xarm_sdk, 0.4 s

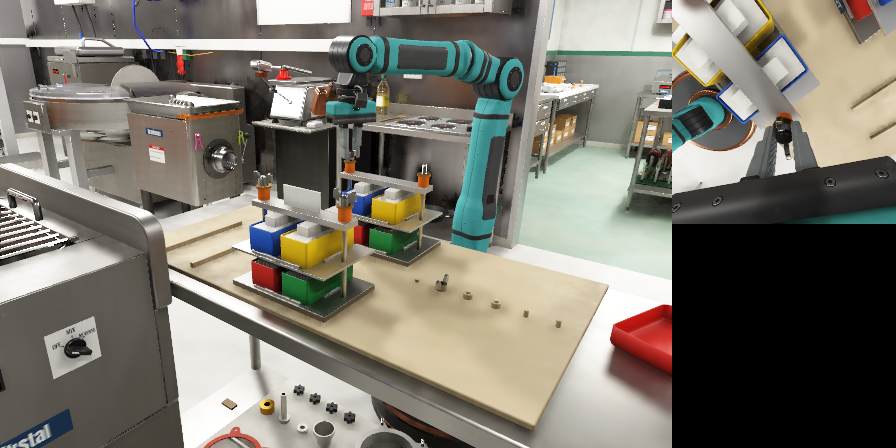R 465 -261 224, 0 0 -100, 73 -68 0, 19. Base. Camera 1561 106 465, -88 -32 -34, -35 94 1
arm.set_servo_cartesian([464.5, -260.5, 224.0, -179.9, 0.1, 47.1])
arm.set_gripper_position(145)
base.move(0.0, 0.0, 0.0)

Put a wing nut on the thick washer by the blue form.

arm.set_servo_cartesian([466.0, -261.6, 222.7, -179.9, 0.1, -0.4])
arm.set_gripper_position(369)
